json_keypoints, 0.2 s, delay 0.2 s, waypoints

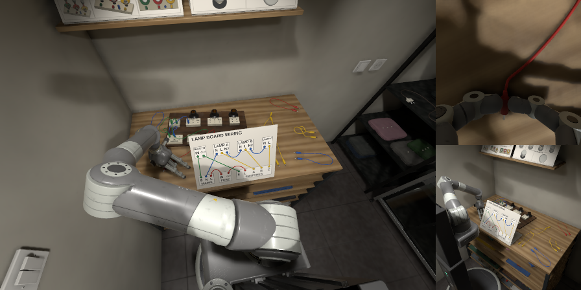R 508 354 4, -3 -6 -100, -46 -88 7, 6, tips 0 -20 155, 30 119 161, 0 9 155, -30 119 162. Base. Head -9 55. Camera 11 145 876, 56 -9 -82, -16 -99 0
{"arm": {"points": [511.6, 361.5, 123.4, 513.9, 365.2, 2.8, 501.9, 342.2, 4.7], "thumb": [0.0, -19.9, 155.4], "index": [30.3, 119.4, 161.3], "middle": [0.0, 9.3, 155.2], "ring": [-30.3, 119.0, 162.0]}, "base": [0.0, 0.0, 0.000], "head": [-0.163, 0.961]}

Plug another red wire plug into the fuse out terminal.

{"arm": {"points": [511.7, 361.5, 123.7, 512.8, 362.7, 3.3, 503.4, 345.1, 4.7], "thumb": [0.0, -7.1, 150.9], "index": [30.3, 106.9, 169.6], "middle": [0.0, -6.4, 148.3], "ring": [-30.3, 105.9, 170.9]}, "head": [-0.157, 0.961]}
